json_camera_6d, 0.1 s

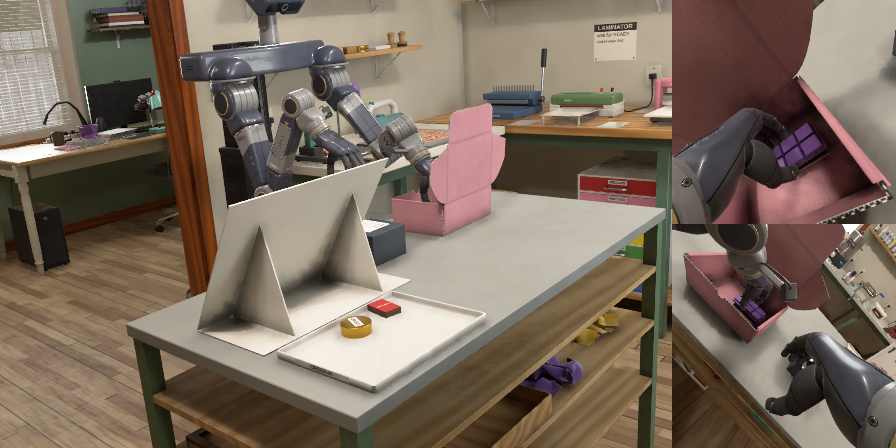R 28 -111 1835, 9 96 27, 89 5 -46, 69, tips 15 5 124, 21 89 126, 4 89 125, -13 89 121, -27 89 109. L 271 -39 1883, 9 96 28, -74 -12 66, 41, tips 15 -18 124, 21 -74 125, 4 -73 125, -13 -72 121, -27 -69 109. Base. Camera 1385, -9 -96 -27
{"right": {"position": [0.028, -0.111, 1.835], "rotation": [0.454, -0.277, 0.847, 0.886, 0.046, -0.461], "gripper": 0.069, "thumb": [0.015, 0.005, 0.124], "index": [0.021, 0.089, 0.126], "middle": [0.004, 0.089, 0.125], "ring": [-0.013, 0.089, 0.121], "little": [-0.027, 0.089, 0.109]}, "left": {"position": [0.271, -0.039, 1.883], "rotation": [-0.663, 0.262, -0.701, -0.744, -0.121, 0.658], "gripper": 0.041, "thumb": [0.015, -0.018, 0.124], "index": [0.021, -0.074, 0.125], "middle": [0.004, -0.073, 0.125], "ring": [-0.013, -0.072, 0.121], "little": [-0.027, -0.069, 0.109]}, "base": [0.000, 0.000, 0.000]}

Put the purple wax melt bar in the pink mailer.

{"right": {"position": [0.028, -0.111, 1.835], "rotation": [0.454, -0.277, 0.846, 0.886, 0.046, -0.461], "gripper": 0.069, "thumb": [0.015, 0.005, 0.124], "index": [0.021, 0.089, 0.126], "middle": [0.004, 0.089, 0.125], "ring": [-0.013, 0.089, 0.121], "little": [-0.028, 0.091, 0.108]}, "left": {"position": [0.273, -0.026, 1.888], "rotation": [-0.663, 0.262, -0.702, -0.744, -0.118, 0.658], "gripper": 0.026, "thumb": [0.015, -0.023, 0.124], "index": [0.021, -0.072, 0.125], "middle": [0.004, -0.071, 0.125], "ring": [-0.013, -0.071, 0.121], "little": [-0.027, -0.069, 0.109]}, "base": [0.000, 0.000, 0.000]}
